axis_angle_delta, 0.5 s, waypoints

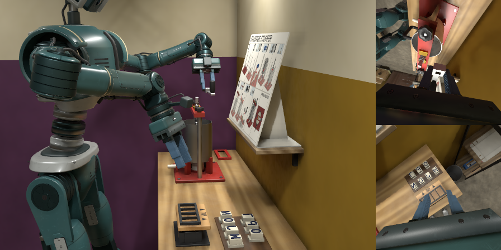R 392 -266 1025, 41 -10 -91, -23 -97 0, 40. L 426 370 1142, 12 -49 -86, 97 24 0, 27. Base. Camera 504 -1284 1326, -10 98 -20, 100 9 -1

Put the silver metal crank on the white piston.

right position: 0.0 0.0 0.0
left position: -4.1 -4.6 0.1; rotation: -0.12 -0.05 -0.99 3.0; gripper: 0.0
base: 0.0 0.0 0.0
